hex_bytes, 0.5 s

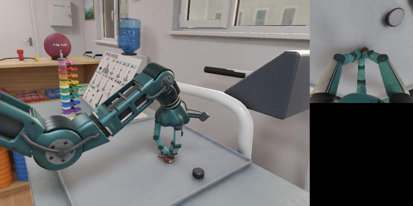R 59 335 568, 1 100 0, -65 0 -76, 4, tips 0 -11 153, 9 5 152, -9 5 153. Base. Camera 1231, 1 31 95, 100 -4 0

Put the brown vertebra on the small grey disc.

6F38C87FE7F3804771F6A80080080080F807802800800800800800800
